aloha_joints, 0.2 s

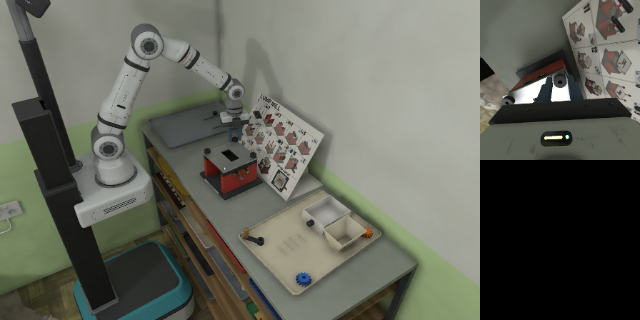R joints 15 24 108 0 47 -85, 540 -131 149, 0 -1 -100, 94 -34 1, 30. Torso joints 493. Base. Camera -183 -1237 1018, 45 66 -60, 83 -56 0
[0.266, 0.419, 1.890, -0.006, 0.828, -1.488, 0.27, 0.493, 0.000, 0.000, 0.000]

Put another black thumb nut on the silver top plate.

[0.266, 0.419, 1.893, -0.007, 0.823, -1.485, 0.35, 0.493, 0.000, 0.000, 0.000]
